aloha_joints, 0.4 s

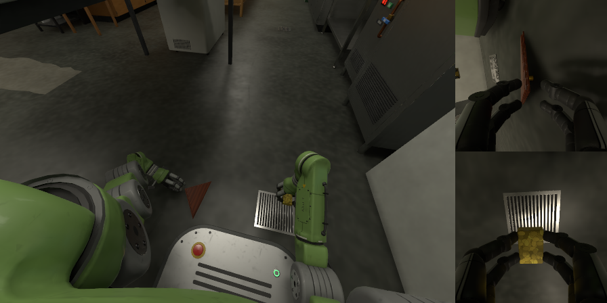R joints -5 -28 65 79 114 155 29, 421 -169 205, 1 0 -100, 1 100 0, 32, tips 18 -24 146, 18 24 146, -18 24 145, -18 -24 145. L joints 46 46 0 13 164 129 -14, 408 357 64, -9 -80 -59, 7 59 -81, 27, tips 18 21 147, 18 -22 147, -18 -22 147, -18 22 147. Torso joints 32. Base. Camera 104 19 872, 59 14 -79, 24 -97 0
[0.799, 0.794, -0.007, 0.222, 2.862, 2.255, -0.251, 0.22, 0.018, 0.021, 0.147, 0.018, -0.022, 0.147, -0.018, -0.022, 0.147, -0.018, 0.022, 0.147, -0.084, -0.493, 1.131, 1.382, 1.990, 2.699, 0.514, 0.25, 0.018, -0.024, 0.146, 0.018, 0.024, 0.146, -0.018, 0.024, 0.145, -0.018, -0.024, 0.145, 0.032, 0.000, 0.000, 0.000]

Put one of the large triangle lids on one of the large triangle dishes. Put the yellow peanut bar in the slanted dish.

[0.768, 0.648, 0.017, 0.436, 2.808, 2.379, -0.266, 0.21, 0.018, 0.022, 0.147, 0.018, -0.022, 0.147, -0.018, -0.022, 0.147, -0.018, 0.022, 0.147, -0.084, -0.495, 1.137, 1.380, 1.986, 2.704, 0.510, 0.13, 0.018, -0.008, 0.141, 0.020, -0.002, 0.136, -0.016, -0.002, 0.134, -0.016, 0.004, 0.133, 0.031, 0.000, 0.000, 0.000]
